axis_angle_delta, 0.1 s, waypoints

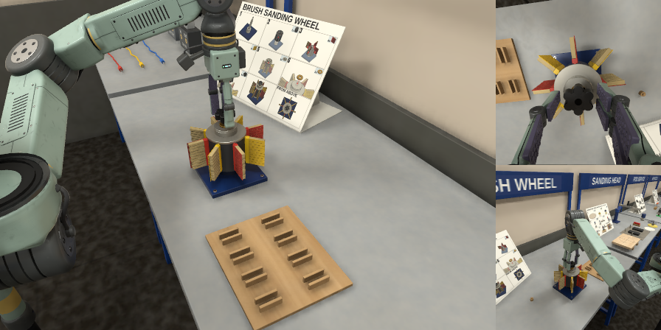R 617 213 1019, 0 0 -100, 12 99 0, 56. Base. Camera 367 -442 1396, 34 73 -60, 90 -43 -2

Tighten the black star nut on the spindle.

position: -0.1 0.0 0.0; rotation: 0.00 0.00 1.00 22.6
base: -0.1 0.0 0.0
